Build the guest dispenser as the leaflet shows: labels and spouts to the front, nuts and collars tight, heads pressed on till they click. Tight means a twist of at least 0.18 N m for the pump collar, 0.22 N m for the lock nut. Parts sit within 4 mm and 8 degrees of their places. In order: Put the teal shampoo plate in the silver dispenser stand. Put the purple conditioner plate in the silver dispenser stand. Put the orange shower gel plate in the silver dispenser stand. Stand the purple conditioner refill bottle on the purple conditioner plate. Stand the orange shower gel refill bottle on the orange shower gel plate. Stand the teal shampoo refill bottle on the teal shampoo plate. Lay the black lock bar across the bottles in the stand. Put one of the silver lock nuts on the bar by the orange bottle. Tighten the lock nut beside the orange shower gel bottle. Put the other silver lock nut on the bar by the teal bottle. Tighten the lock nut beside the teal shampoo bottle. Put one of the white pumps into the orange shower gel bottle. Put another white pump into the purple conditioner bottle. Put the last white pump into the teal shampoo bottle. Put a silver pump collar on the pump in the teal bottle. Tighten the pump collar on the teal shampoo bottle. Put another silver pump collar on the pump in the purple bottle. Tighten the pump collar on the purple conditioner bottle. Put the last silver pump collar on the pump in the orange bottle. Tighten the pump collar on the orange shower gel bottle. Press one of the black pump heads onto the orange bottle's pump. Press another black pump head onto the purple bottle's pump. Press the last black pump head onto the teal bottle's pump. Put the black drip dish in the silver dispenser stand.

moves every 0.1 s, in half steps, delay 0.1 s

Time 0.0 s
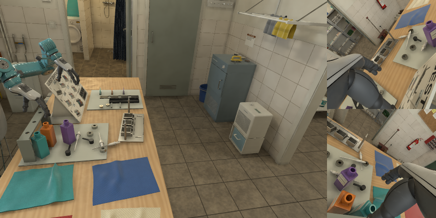C530 R364629442500600500597500477096t515488623i521606624m504606625e320601380 L363628532500600500403500523096t515512623i521394624m504394625e306626582

hold
R500494500e497488500 L500494500
R499480502e488462498 L497482500e486468507
R497464500e481438497 L497464500e477444512
R496450499e477428499 L497450500e481434507
R497444500e477426502 L498442499498500499500e494444501
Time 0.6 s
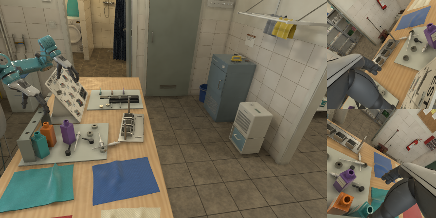C530 R364623442500600500597500477096t515488623i521606624m504606625e318594380 L363622532500600500403500522096t515512623i521394624m504394625e304620583

R500444500e479430503 L500444500e502454494
R502452501e482438503 L502452501e504458495
R501462498e486450501 L501462498e503466497
R501468498e489458501 L501468498e501470496
R501464498e487454503 L503464500e498462496
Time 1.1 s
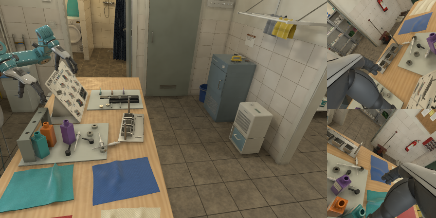C530 R364610442500600500597500477096t515488623i521606624m504606625e312577381 L363610532500600500403501522096t515512623i521394624m504394625e303607582

R502462501e487448503 L502462501e497458497
R500470500e489452501 L500470500e492458501
R503488500e492472501 L501486498502500501500e493474502
L503498500e499492502
hold
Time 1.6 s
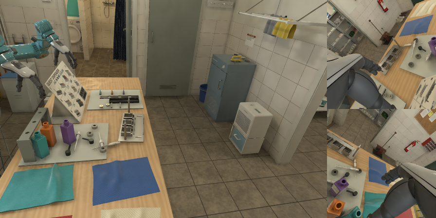C530 R364604442500600500597500477096t515488623i521606624m504606625e310565381 L363603532500600500403500522096t515512623i521394624m504394625e302598582

hold
hold
hold
B500499500
R500500500 B501495502
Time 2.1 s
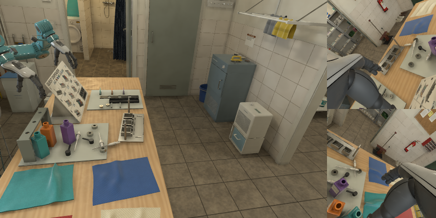C530 R364604442500600500597500477096t515488623i521606624m504606625e309565381 L363603532500600500403500522096t515512623i521394624m504394625e303598582

B502489504
B502482507
B503476509
B505470511
B506464513
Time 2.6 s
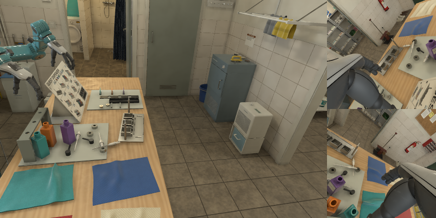C530 R364604436500600500598500480096t515488623i521606624m504606625e310565375 L361603526500600500402500520096t515512623i521394624m504394625e300598575

B506458516
B507453518
B508449519
B509445521
B510441522
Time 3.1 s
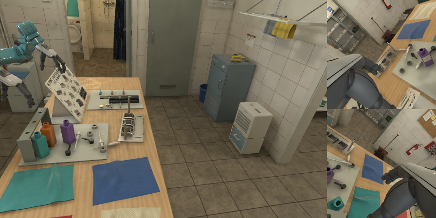C530 R363604418500600500599500486096t515488623i521606624m504606625e314565355 L355603508500600500401500514096t515512623i521394624m504394625e291598554

B510437523
L500500497 B510435524
B511433525
B512432526
B512431527
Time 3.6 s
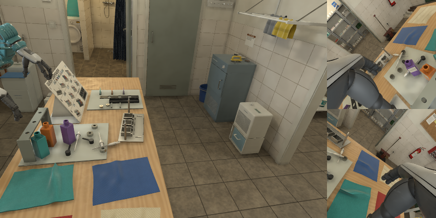C530 R365604393500600500600500496096t515488623i521606624m504606625e322565327 L348603481500600500400500504096t515512623i521394624m504394625e280598523

B511430526
B511430526
B511431526
B511433525
B511436524
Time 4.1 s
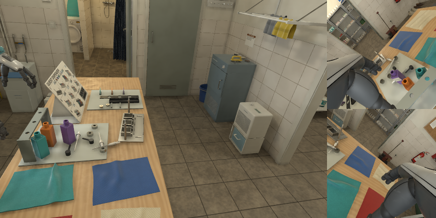C530 R370604367500600500600500506096t515488623i521606624m504606625e333565296 L344603452500600500400500494096t515512623i521394624m504394625e272598487

B510438523
B509441522
B509445521
B508450519
B507454517
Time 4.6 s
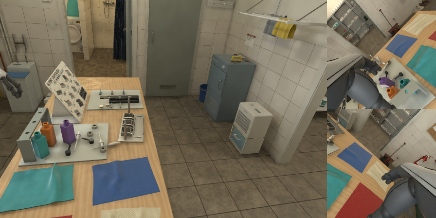C530 R376604345500600500599500515096t515488623i521606624m504606625e346565270 L343603428500600500401500485096t515512623i521394624m504394625e268598455

B506459516
B506464514
B505470511
B503477508
B502483506
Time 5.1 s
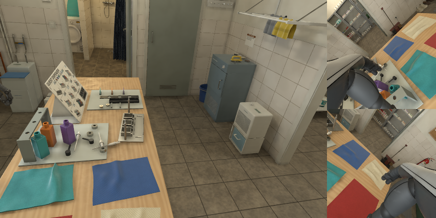C530 R381604331500600500598500520096t515488623i521606624m504606625e356565255 L343603413500600500402500480096t515512623i521394624m504394625e267598434

B502489504
hold
hold
hold
hold
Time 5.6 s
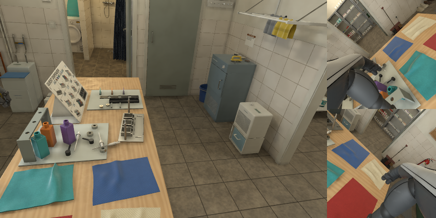C530 R382604329500600500598500521096t515488623i521606624m504606625e358565251 L343603410500600500402500479096t515512623i521394624m504394625e267598430

hold
hold
hold
hold
hold
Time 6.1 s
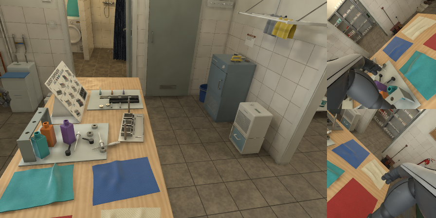C530 R382604329500600500598500521096t515488623i521606624m504606625e358565251 L343603410500600500402500479096t515512623i521394624m504394625e267598430

hold
B500498501
B500495504
B500490508
B500486512
B500482515
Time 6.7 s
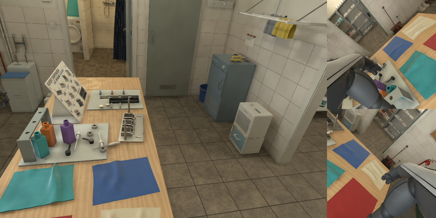C530 R382604329500600500597500522096t515488623i521606624m504606625e359565250 L342603409500600500403500477096t515512623i521394624m504394625e266598428

B500478518
B500474521
B501470524
B501466527
B501463530
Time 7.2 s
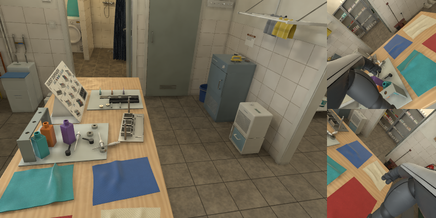C530 R382604324500600500595500530096t515488623i521606624m504606625e365565245 L335603401500600500405500470096t515512623i521394624m504394625e259598415

B501460533
B501456536
B501452539
B501449541
B502447544
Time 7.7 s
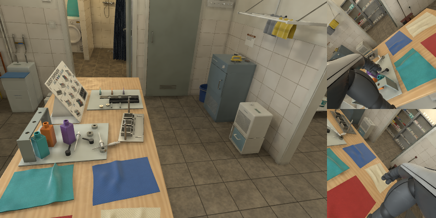C530 R383604317500600500590500543096t515488623i521606624m504606625e377565236 L326603386500600500410500457096t515512623i521394624m504394625e249598390

B502444546
B502441548
B502439550
B503437552
B503435553
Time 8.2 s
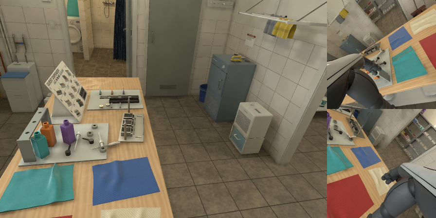C530 R386604307500600500581500559096t515488623i521606624m504606625e394565227 L317603365500600500419500441096t515512623i521394624m504394625e240598355

B503433555
B503431556
B503430557
B503429558
B503428559
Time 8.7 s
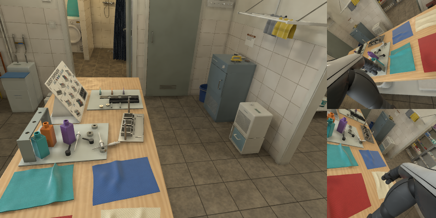C530 R391604297500600500566500575096t515488623i521606624m504606625e417565220 L312603338500600500434500425096t515512623i521394624m504394625e239598313

B503427559
B504427560
B504426560
B503426560
B503427560
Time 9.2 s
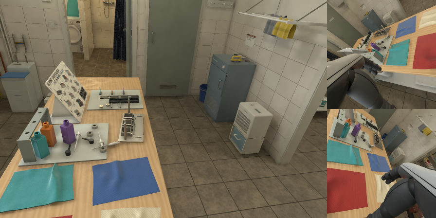C530 R400604287500600500547500588096t515488623i521606624m504606625e442565219 L313603310500600500453500411096t515512623i521394624m504394625e248598268

B504428559
B504428559
B503429558
B503430557
B503432556
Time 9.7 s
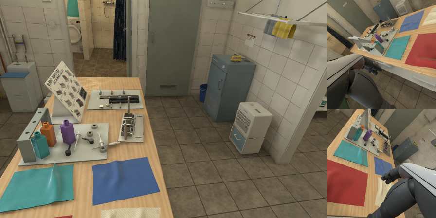C530 R410604280500600500525500597096t515488623i521606624m504606625e467565224 L321603282500600500475500403096t515512623i521394624m504394625e267598226

B503434554
B502435553
B502437551
B502440549
B502442547
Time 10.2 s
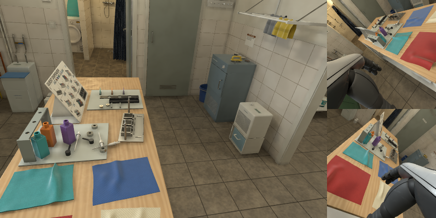C530 R421604276500600500505500600096t515488623i521606624m504606625e488565232 L333603259500600500495500400096t515512623i521394624m504394625e292598193

B502444546
B502447543
B502451540
B501454538
B501457536
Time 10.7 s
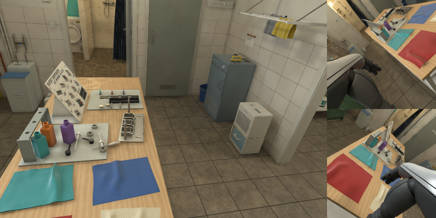C530 R430604274500600500488500599096t515488623i521606624m504606625e504565243 L346603243500600500512500401096t515512623i521394624m504394625e317598171

B501460533
B501464529
B500468526
B500471523
B500475520
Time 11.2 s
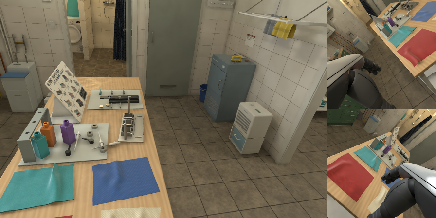C530 R436604274500600500476500597096t515488623i521606624m504606625e514565252 L356603233500600500524500403096t515512623i521394624m504394625e337598157

B500479517
B500483514
B500487511
B500492507
B500496503
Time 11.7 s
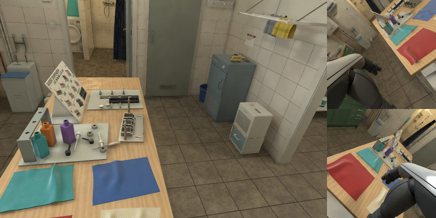C530 R439604274500600500471500596096t515488623i521606624m504606625e519565257 L362603229500600500529500404096t515512623i521394624m504394625e348598151

B500498502
B500496503
B500492506
B500488510
B500483513
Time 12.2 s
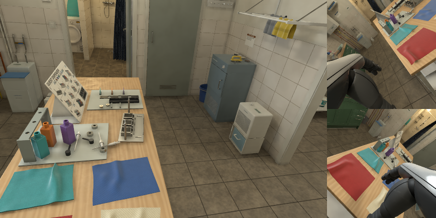C530 R439604274500600500469500595096t515488623i521606624m504606625e520565259 L363603228500600500531500405096t515512623i521394624m504394625e351598150

B500479516
B500475520
B501471523
B501467525
B501464528
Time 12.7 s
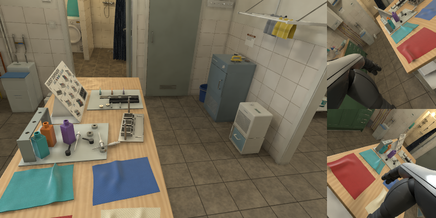C530 R444604275500600500462500593096t515488623i521606624m504606625e524565265 L371603223500600500538500407096t515512623i521394624m504394625e364598145

B501460532
B501457534
B501454537
B501450539
B501447542
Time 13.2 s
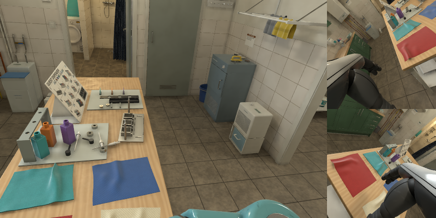C530 R451604277500600500450500587096t515488623i521606624m504606625e532565277 L386603215500600500550500413096t515512623i521394624m504394625e388598138

B502444544
B502442546
B502439548
B503437550
B503435551
